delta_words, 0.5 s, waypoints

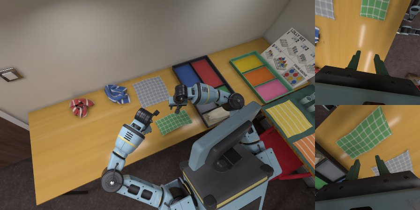R 158 967 488, -2 100 5, -100 -2 -7, 46. L -43 934 330, -3 100 7, 41 8 -91, 40. Base. Camera 1943, 4 89 46, 100 -4 0

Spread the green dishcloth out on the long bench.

R right 1 up 2 near 5 tipaway 0 L up 2 near 5 tipaway 0 B422525499
